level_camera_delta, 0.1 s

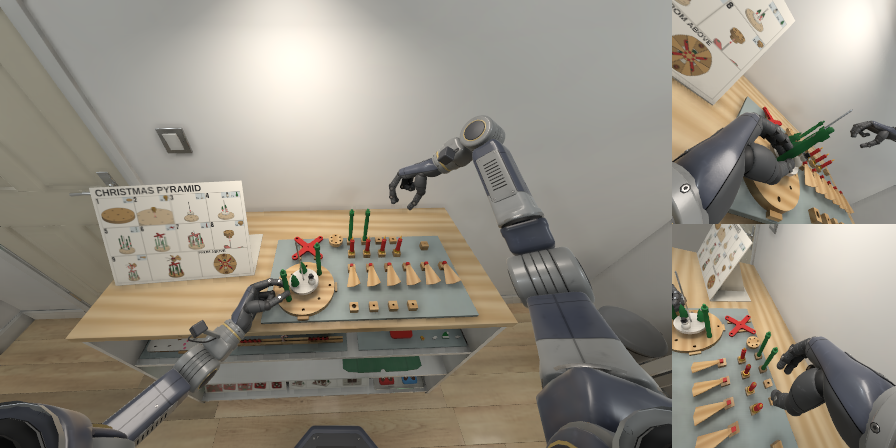R 191 382 516, -14 98 -16, -74 0 68, 32, tips 14 24 124, 24 70 125, 7 70 125, -10 40 66, -21 39 59. L -138 529 324, 94 0 33, 33 0 -94, 10, tips 15 -35 124, 23 -59 125, 7 -60 125, -10 -43 56, -22 -41 51. Base. Camera 613, 0 67 74, 100 0 0

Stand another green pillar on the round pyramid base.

R500500500t500501500i500499500m500500500r500500499l500500500 L500500500500500500490t500498500i500501499m500501500r500500500l500500500 B500500500
